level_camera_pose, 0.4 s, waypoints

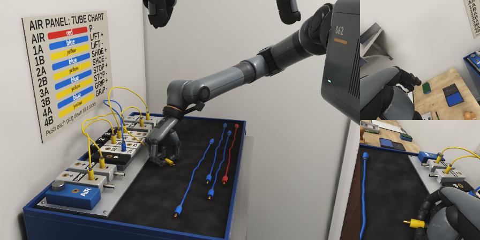R -40 455 848, 17 97 -18, -83 4 -55, 1, tips 18 33 107, 25 57 108, 6 44 72, -13 41 64. L 42 11 320, 0 100 0, 100 0 -1, 96, tips 17 13 122, 29 -106 123, 6 -107 125, -18 -107 121. Base. Camera 453, 0 35 94, 100 0 0
R490614462517597482417504445001t500500500i500500500m500500500r500500500 L510503330500600500600500499096t500500500i500500500m500500500r500500500 B500500500

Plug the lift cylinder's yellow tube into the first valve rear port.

R490604462517597482417504445000t500502500i500498500m500500496r500500497
